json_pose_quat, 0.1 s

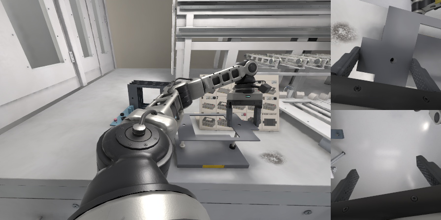R 160 -554 1023, 0 0 -100, 0 100 0, 110. L 454 444 968, -9 -38 -92, -97 24 0, 92. Base. Head 77 28. Camera 61 89 1260, 20 86 -47, 97 -23 0
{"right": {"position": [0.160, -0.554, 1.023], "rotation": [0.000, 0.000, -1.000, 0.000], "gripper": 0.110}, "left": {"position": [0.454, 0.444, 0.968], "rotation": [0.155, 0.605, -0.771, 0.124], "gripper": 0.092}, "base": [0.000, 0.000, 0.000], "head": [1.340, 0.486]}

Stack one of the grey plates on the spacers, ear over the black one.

{"left": {"position": [0.455, 0.445, 0.964], "rotation": [0.161, 0.605, -0.770, 0.123], "gripper": 0.082}, "head": [1.338, 0.486]}
